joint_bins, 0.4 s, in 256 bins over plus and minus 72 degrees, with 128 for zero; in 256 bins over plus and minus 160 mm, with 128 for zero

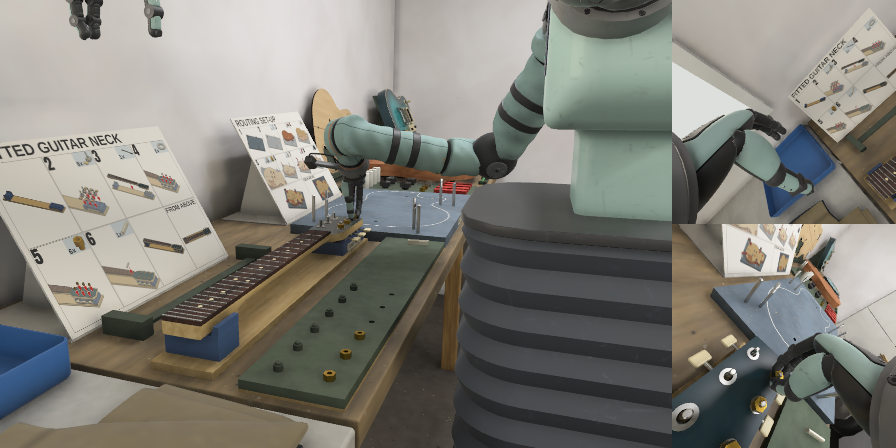R joints 21 28 -17 93 54 -145 156, 440 -363 58, 0 0 -100, 7 -100 0, 7, tips 13 30 103, 20 49 104, 6 50 104. L joints 77 75 -53 110 101 -95 82, 501 254 389, 0 0 -100, -100 0 0, 70, tips 12 2 105, 18 -80 105, 3 -81 105. Torso joints 384. Base. Camera 77 774 329, 32 -92 -24, -94 -33 0

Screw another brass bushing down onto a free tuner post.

128 129 127 128 128 129 127 66 127 125 128 128 132 129 128 130 128 128 128 128 128 128 128 128 221 128 128 128 128 128 128 128 128 128 128 128 128 128
